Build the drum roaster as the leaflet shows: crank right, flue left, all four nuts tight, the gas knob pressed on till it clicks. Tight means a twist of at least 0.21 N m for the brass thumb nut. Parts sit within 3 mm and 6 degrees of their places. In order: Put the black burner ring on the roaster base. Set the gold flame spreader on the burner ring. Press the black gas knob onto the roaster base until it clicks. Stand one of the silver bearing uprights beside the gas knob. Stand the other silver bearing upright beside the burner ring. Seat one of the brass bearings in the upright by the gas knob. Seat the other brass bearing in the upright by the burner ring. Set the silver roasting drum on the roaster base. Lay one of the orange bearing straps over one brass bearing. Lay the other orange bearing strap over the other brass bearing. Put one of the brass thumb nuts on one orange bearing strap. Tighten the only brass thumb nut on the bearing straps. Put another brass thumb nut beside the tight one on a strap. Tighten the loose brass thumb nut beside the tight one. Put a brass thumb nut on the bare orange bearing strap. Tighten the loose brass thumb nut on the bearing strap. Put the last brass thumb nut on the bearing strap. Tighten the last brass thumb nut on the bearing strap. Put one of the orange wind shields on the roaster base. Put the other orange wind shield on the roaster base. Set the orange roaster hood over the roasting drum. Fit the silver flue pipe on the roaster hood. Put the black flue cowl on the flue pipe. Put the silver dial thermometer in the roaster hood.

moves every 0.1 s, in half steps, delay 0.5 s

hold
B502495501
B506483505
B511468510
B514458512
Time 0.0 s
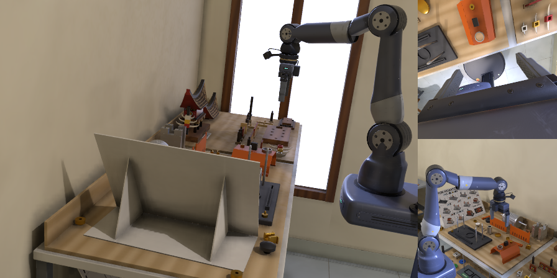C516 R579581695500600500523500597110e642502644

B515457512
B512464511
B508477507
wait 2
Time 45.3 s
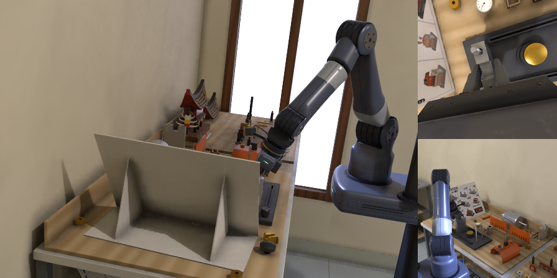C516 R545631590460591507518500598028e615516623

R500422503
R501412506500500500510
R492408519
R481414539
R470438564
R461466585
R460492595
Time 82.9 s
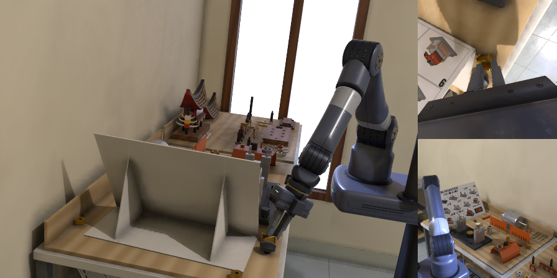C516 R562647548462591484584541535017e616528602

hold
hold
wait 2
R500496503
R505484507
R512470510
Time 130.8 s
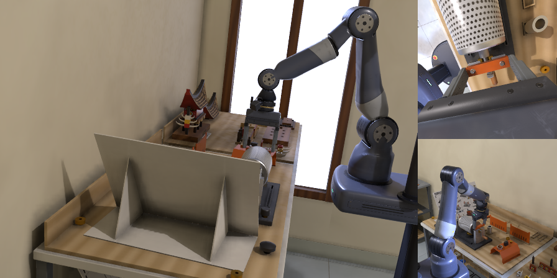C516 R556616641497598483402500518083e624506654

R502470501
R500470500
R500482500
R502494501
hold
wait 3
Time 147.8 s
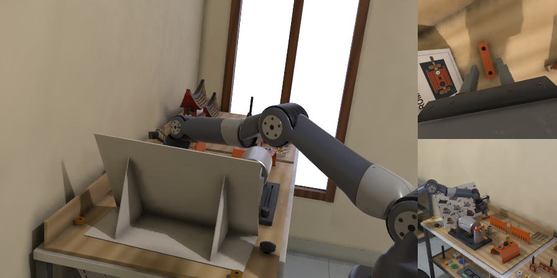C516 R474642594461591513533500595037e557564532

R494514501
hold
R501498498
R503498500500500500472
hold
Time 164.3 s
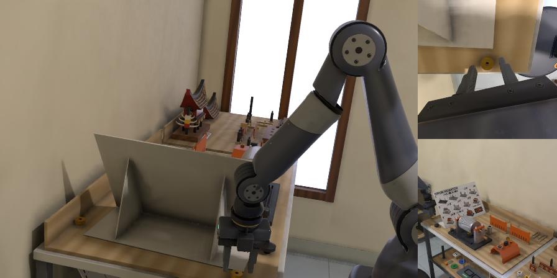C516 R538647500499599517600500508046e576514483

hold
hold
hold
hold
hold
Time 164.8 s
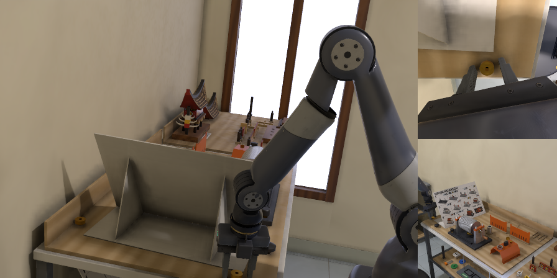C516 R538650501499599517600500508042e574515484

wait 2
R500470500
R500438500
R504412501
R505398504
R502390504
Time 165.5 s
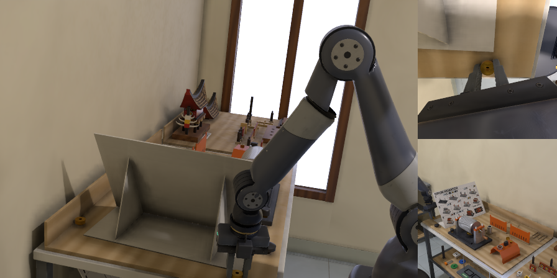C516 R537650501499599517600500508025e574515484

R499390502
R498392499
R500392497
R500394497500496500500
R498394499500488500500
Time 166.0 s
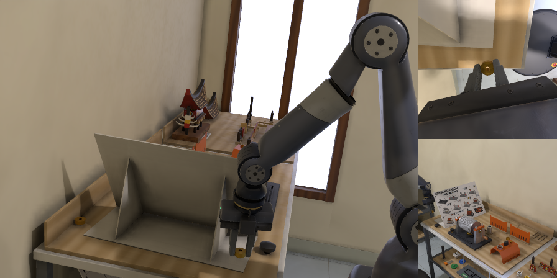C516 R538629501498599517600500508025e594505480

R499396507501472498500
R499398520501454498500
R500412544500442500500
R501436571500438500500
R500468594500442500500
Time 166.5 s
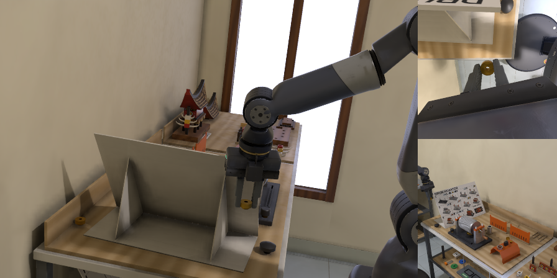C516 R537599500498599517599500511025e613501476

R500492607501446498500
R501506608501450498500
R503510606502450501500
R503512606502452501500
R503510606501452498500
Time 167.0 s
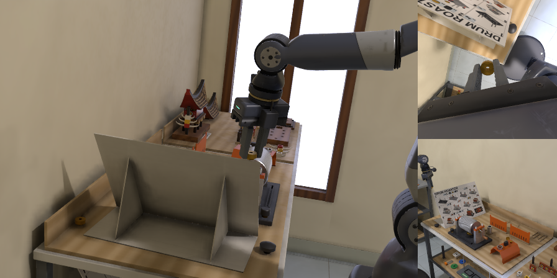C516 R537576512490599514583501556025e620500476

R503510606501452498500
R503512606502452501500
R501512605502452501500
R502510603502452501500
R504514605502450501500
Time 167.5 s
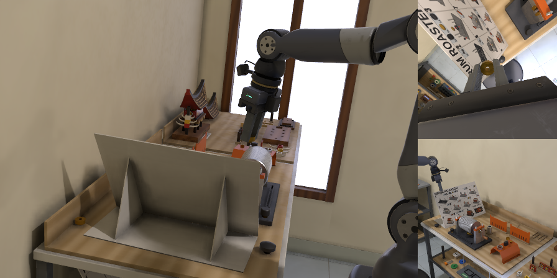C516 R538578541485599508549501587025e609502486

R505522600501448498500
R504546589501444498500
R501570571502442501500
R501586543502460501500
R502594520502478501500
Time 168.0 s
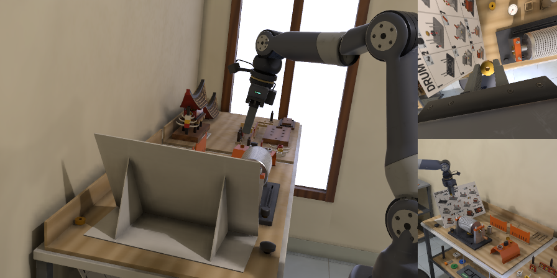C516 R538581571482598500504501600025e599510507

R502584504
R501562498
R500534497
hold
hold
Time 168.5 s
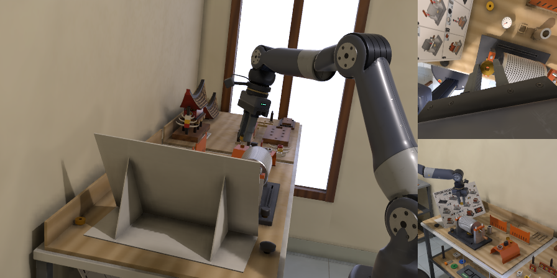C516 R539599590484598493460501592025e591522525

hold
hold
hold
R503498497
hold
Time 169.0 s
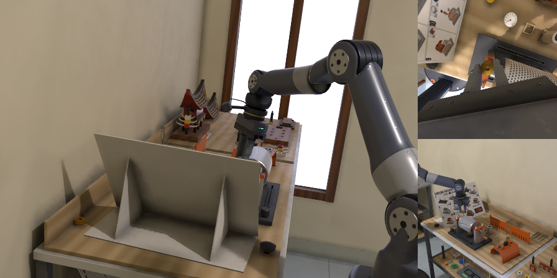C516 R539610590484598493459500591025e590524526

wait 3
R502500501
R502502504
R503506503
R502506501
R500504500
R500502500
R501502498
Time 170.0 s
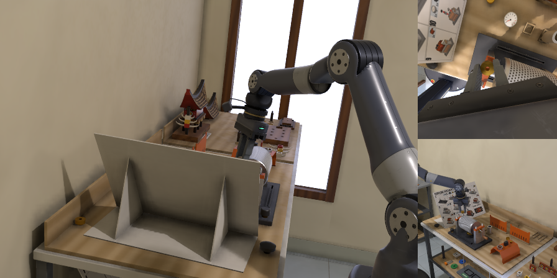C516 R539611590484598493459500591025e590524527

R501504498
R501510498
R501498498
hold
hold
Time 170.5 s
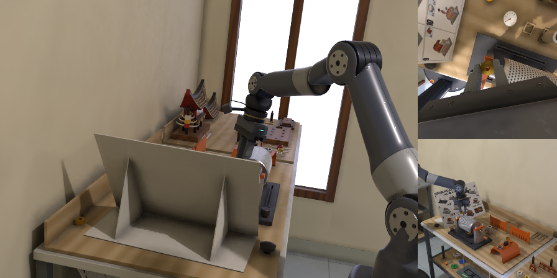C516 R539612591484598493459500591025e590524527

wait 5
R503498497
R501500498
R502502501
R500502500
R497502497
R498502496
R504504495
R507500498
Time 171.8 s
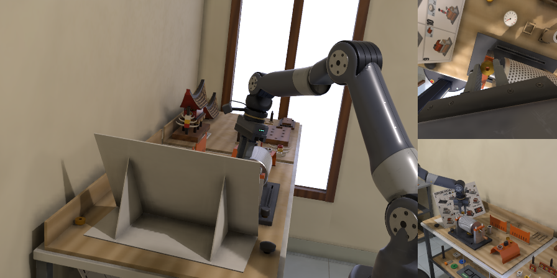C516 R539612591484598493459500591025e590524527

R506498502
R505498504
R500498503
R500498500
R501498496
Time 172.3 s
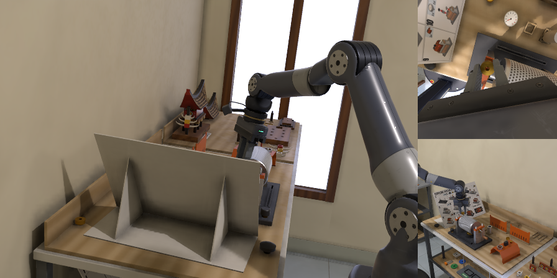C516 R539613590484598493459500591025e590524527

R503500497
R503500500
R503504500
R503508500
R503510500
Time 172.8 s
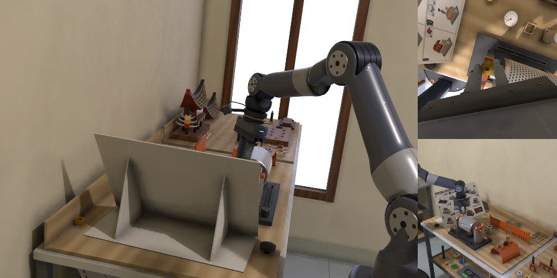C516 R539613590484598493459500591025e590524527

R503510500
R503508500
R503504500
hold
hold
